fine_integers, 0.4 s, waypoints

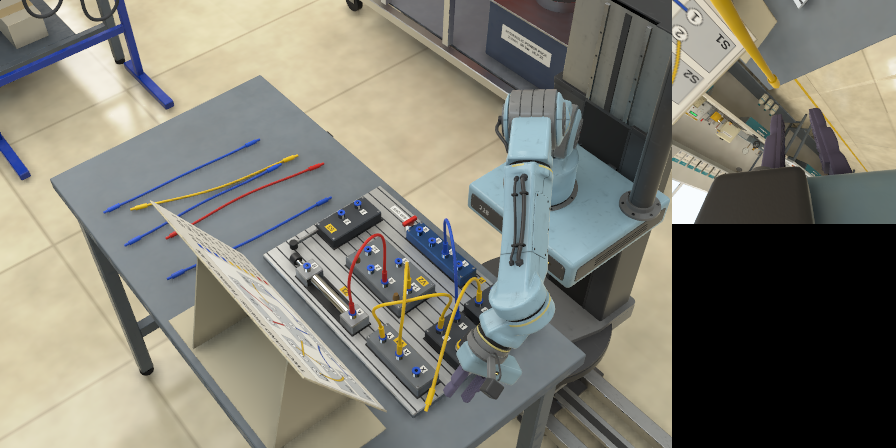R 659 361 167, 61 -7 -79, -68 45 -57, 26. Base. Camera 1201 881 1398, -37 -56 -74, -80 60 -5
65874,36057,16738,-13100,22013,-5394,2592,0,0,0

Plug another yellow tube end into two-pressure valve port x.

67365,33912,15561,-12744,22267,-6596,2591,-6,24,0
